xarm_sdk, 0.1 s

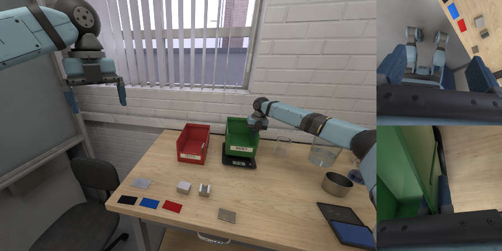R 561 -737 1019, 1 1 -100, -71 -71 -2, 3. L 573 -58 1309, 0 0 -100, 0 -100 0, 94. Camera 146 -50 1420, 76 -48 -43, -53 -85 0
right.set_servo_cartesian([560.6, -736.7, 1019.4, -178.8, 0.0, -45.1])
right.set_gripper_position(26)
left.set_servo_cartesian([572.7, -58.3, 1308.7, -180.0, 0.0, 0.0])
left.set_gripper_position(850)

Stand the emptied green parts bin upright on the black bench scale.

right.set_servo_cartesian([560.6, -736.7, 1003.4, -178.4, -0.1, -45.1])
right.set_gripper_position(0)
left.set_servo_cartesian([572.2, -57.8, 1309.0, -180.0, 0.0, 0.0])
